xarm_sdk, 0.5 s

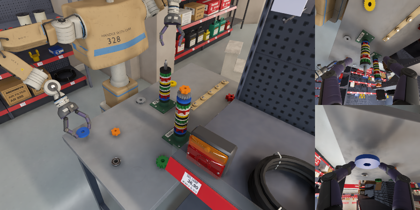R 285 -429 46, 59 9 -80, -14 99 1, 54, tips 0 -36 146, 0 34 146. L 310 156 307, 29 -37 -88, 78 62 0, 74, tips 0 46 146, 0 -45 147. Base. Camera 987 -646 754, -53 55 -65, 71 70 1
right.set_servo_cartesian([285.0, -429.0, 45.6, 179.6, 37.0, -172.3])
right.set_gripper_position(366)
right.move_thumb(0.0, -36.5, 146.0)
right.move_index(0.0, 34.5, 146.2)
left.set_servo_cartesian([310.2, 155.7, 306.9, -179.9, 27.9, 128.7])
left.set_gripper_position(498)
left.move_thumb(0.0, 45.6, 146.1)
left.move_index(0.0, -44.9, 147.0)
base.move(0.0, 0.0, 0.0)

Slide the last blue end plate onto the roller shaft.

right.set_servo_cartesian([321.7, -390.6, 74.2, 179.5, 37.0, -171.9])
right.set_gripper_position(267)
right.move_thumb(0.0, -27.3, 144.7)
right.move_index(0.0, 20.9, 144.1)
left.set_servo_cartesian([310.3, 155.8, 306.8, -179.9, 27.9, 128.7])
left.move_thumb(0.0, 45.7, 146.1)
left.move_index(0.0, -45.4, 146.8)
